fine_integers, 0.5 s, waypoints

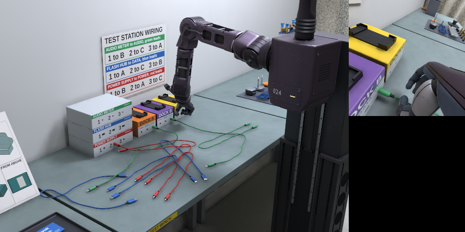R 56 -609 901, 15 -37 -92, -98 -15 -11, 7, tips 15 25 90, 15 53 91, 6 37 62, -9 34 55, -18 33 49. Base. Camera 1276 821 1642, -59 -71 -37, -77 64 1
5628,-60937,90071,21865,-19233,5456,686,1451,2539,9025,1490,5320,9148,558,3652,6207,-868,3387,5550,-1817,3322,4937,0,0,0

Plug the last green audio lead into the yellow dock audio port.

5235,-58903,92870,21865,-19261,5416,687,1444,2531,9044,1491,5303,9148,557,3657,6222,-873,3319,5523,-1795,3323,4949,-1,10,0
